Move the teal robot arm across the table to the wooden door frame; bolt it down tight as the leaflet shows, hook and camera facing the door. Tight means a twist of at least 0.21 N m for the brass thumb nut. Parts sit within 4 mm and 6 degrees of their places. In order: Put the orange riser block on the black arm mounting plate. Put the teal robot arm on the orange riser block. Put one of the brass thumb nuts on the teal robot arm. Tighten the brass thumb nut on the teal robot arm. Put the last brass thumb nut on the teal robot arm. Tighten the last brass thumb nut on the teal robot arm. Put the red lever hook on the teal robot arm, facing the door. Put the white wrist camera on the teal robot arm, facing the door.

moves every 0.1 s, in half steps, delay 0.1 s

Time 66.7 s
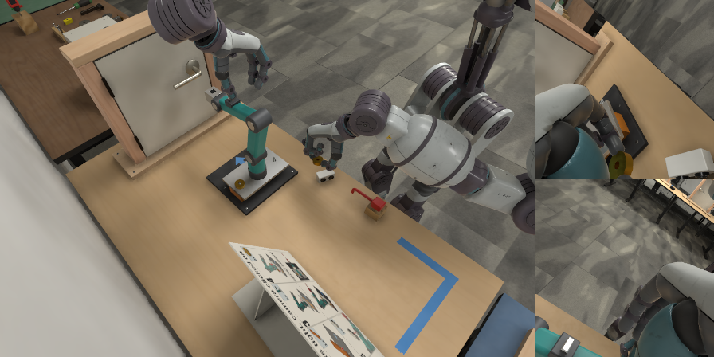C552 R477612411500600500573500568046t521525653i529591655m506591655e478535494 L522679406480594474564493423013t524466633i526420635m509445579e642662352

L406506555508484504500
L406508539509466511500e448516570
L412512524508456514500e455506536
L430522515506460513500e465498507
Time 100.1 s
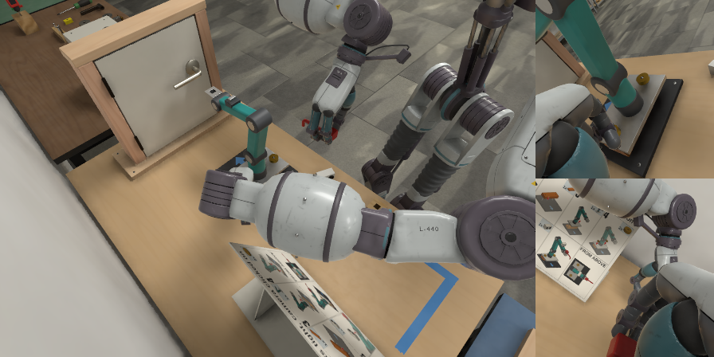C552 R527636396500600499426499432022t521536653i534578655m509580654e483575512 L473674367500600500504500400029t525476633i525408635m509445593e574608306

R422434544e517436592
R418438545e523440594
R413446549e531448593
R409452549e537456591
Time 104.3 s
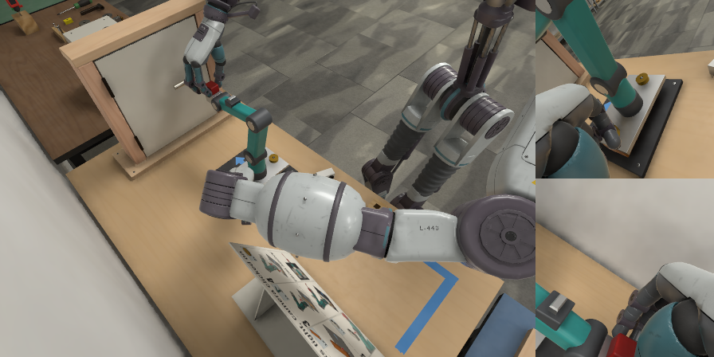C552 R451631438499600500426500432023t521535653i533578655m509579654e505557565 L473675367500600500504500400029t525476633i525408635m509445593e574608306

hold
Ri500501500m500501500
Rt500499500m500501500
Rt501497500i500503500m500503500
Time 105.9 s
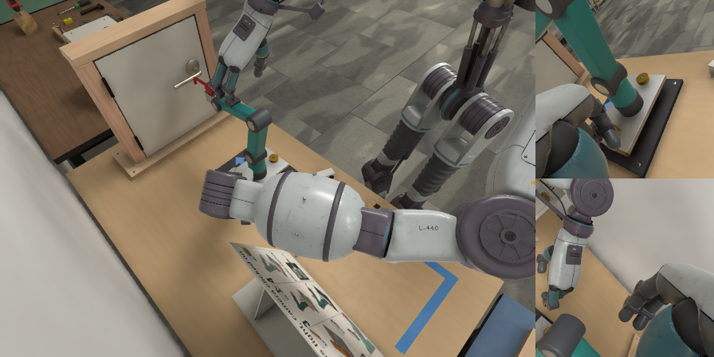C552 R479608407487594531427512433076t521510653i534606655m509606654e483544525 L473675367500600500504500400029t525476633i525408635m509445593e574608306

R592532442509506498500e479512387
R585562466499508496500e487538426
R572580488491512492500e494558464
R565594505486514488500e499576493
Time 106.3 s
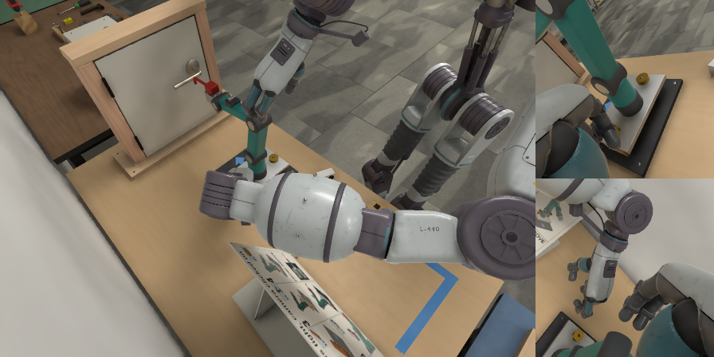C552 R497616397489593535424515436076t521510653i534606655m509606654e478546503 L473675367500600500504500400029t525476633i525408635m509445593e574607306

R557596508483514488500e505580509
R557600508481514489500e510582515
R559600507481514489500e514586517
R559596507480512491500e516586520
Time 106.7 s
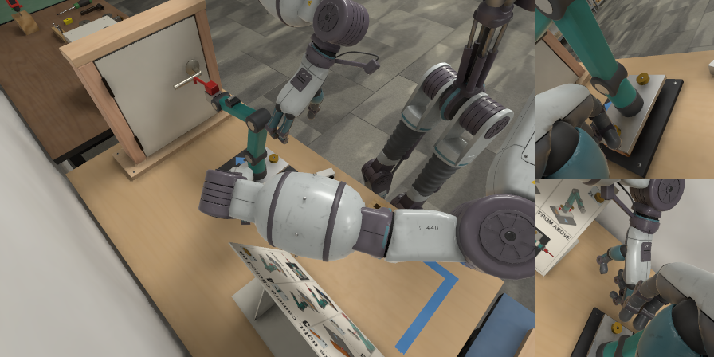C552 R508633398498597525420514442076t521510653i534606655m509606654e479561503 L473674367500600500504500400029t525476633i525408635m509445593e574608306

R559596510480512491500e520586525
R560598514480514491500e524590527
R561598515480514491500e530590528
R560600514481514492500e534590527
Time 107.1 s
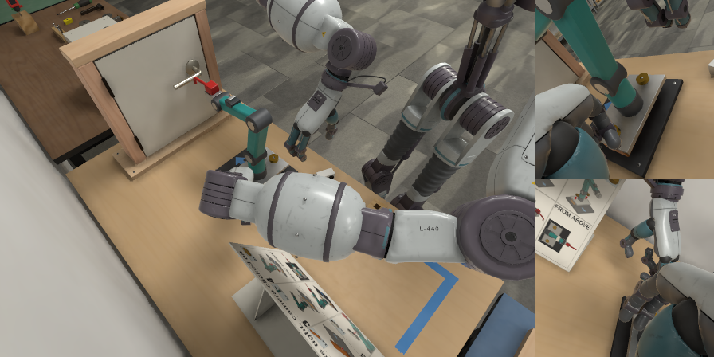C552 R520653399507599512416512448076t521510653i534606655m509606654e483579507 L473675367500600500504500400029t525476633i525408635m509445593e574608306

R556600512481514495500e537590524
R547602521486518501500e541588523
R535602534491520507500e543584519
R513576538498520514500e533562507
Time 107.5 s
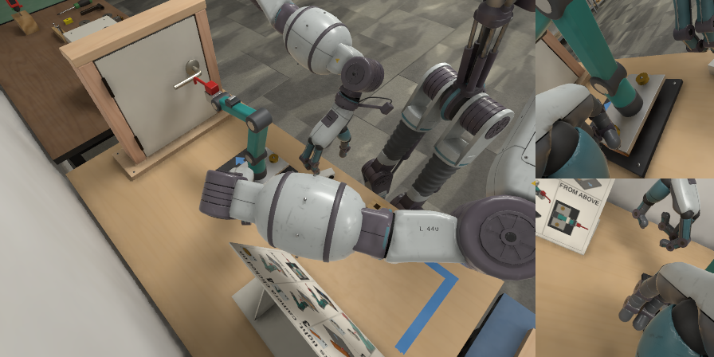C552 R532673402511599499411509456076t521510653i534606655m509606654e490597512 L473675367500600500504500400029t525476633i525408635m509445593e574608306

R496548537507518518500e521542494
R492520522508512514500e511520488
R495506507e504508492
Re499500496
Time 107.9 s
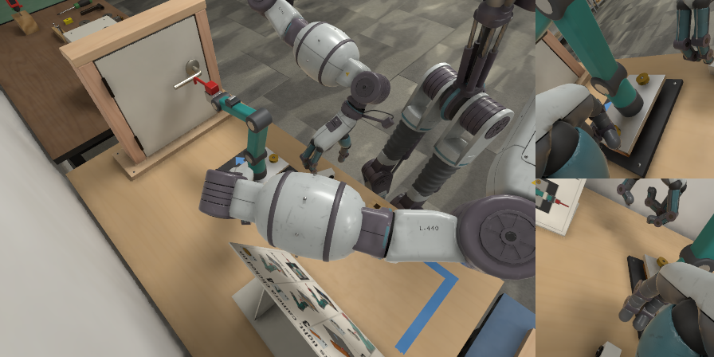C552 R532685408500600500405500468076t521510653i534606655m509606654e495607512 L473674367500600499504500400029t525476633i525408635m509445593e574608306

R500502500500500500500
hold
hold
hold
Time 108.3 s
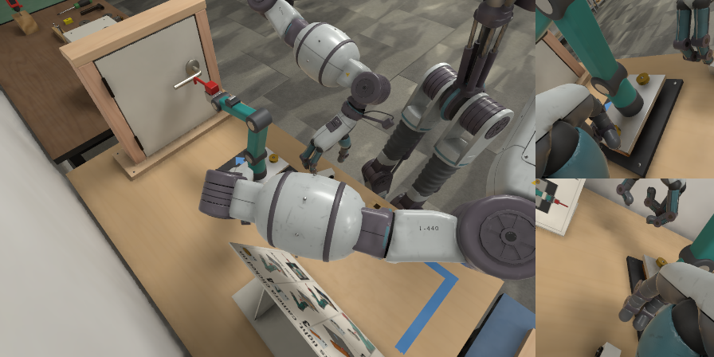C552 R532685408500600500405500468076t521510653i534606655m509606654e495607512 L473674367500600500504500400029t525476633i525408635m509445593e574608306

hold
R500518500
R500538503
R501552504500502500500e510520497
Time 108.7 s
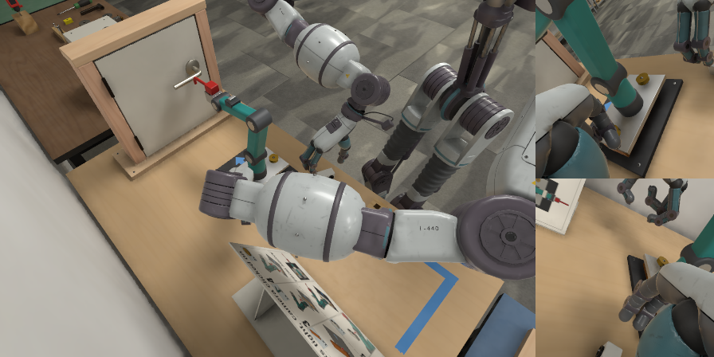C552 R532687408500600500405500468076t521510653i534606655m509606654e496607512 L473674367500600500504500400029t525476633i525408635m509445593e574608306

R502550503e509518495
R501544502e509516495
R501536502
R500522500500500500500
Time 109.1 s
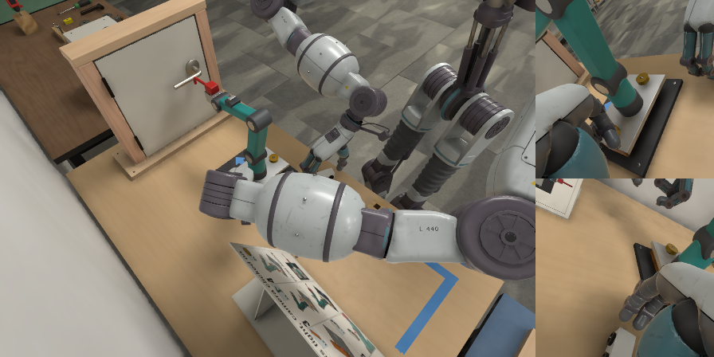C552 R532697409500600500405500468076t521510653i534606655m509606654e498611511 L473675367500600500504500400029t525476633i525408635m509445593e574608306

hold
R500500500
hold
Rt500503500i500498500m500498500
R500502500t500506500i500495500m500495500
R500504500t500506500
